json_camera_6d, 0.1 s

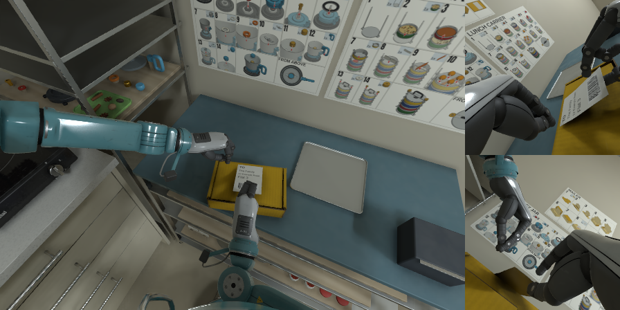R 41 92 581, 19 -39 90, 10 -90 -42, 7, tips 15 31 124, 15 62 125, 7 43 74. L -17 12 632, 37 46 81, -87 48 12, 0, tips 13 -50 121, 21 -46 123, 5 -50 124. Base. Head 0 52. Camera 621, 0 -62 -79
{"right": {"position": [0.041, 0.092, 0.581], "rotation": [-0.976, -0.170, 0.132, 0.101, -0.904, -0.415], "gripper": 0.007, "thumb": [0.015, 0.031, 0.124], "index": [0.015, 0.062, 0.125], "middle": [0.007, 0.043, 0.074]}, "left": {"position": [-0.017, 0.012, 0.632], "rotation": [0.333, 0.743, -0.581, -0.868, 0.483, 0.120], "gripper": 0.000, "thumb": [0.013, -0.050, 0.121], "index": [0.021, -0.046, 0.123], "middle": [0.005, -0.050, 0.124]}, "base": [0.000, 0.000, 0.000], "head": [0.001, 0.908]}

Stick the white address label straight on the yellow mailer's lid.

{"right": {"position": [0.041, 0.101, 0.587], "rotation": [-0.976, -0.170, 0.133, 0.101, -0.905, -0.414], "gripper": 0.007, "thumb": [0.015, 0.032, 0.123], "index": [0.015, 0.062, 0.125], "middle": [0.007, 0.043, 0.074]}, "left": {"position": [0.005, 0.020, 0.637], "rotation": [0.333, 0.743, -0.580, -0.867, 0.483, 0.120], "gripper": 0.000, "thumb": [0.020, -0.077, 0.103], "index": [0.018, -0.026, 0.112], "middle": [0.005, -0.038, 0.118]}, "base": [0.000, 0.000, 0.000], "head": [0.002, 0.908]}
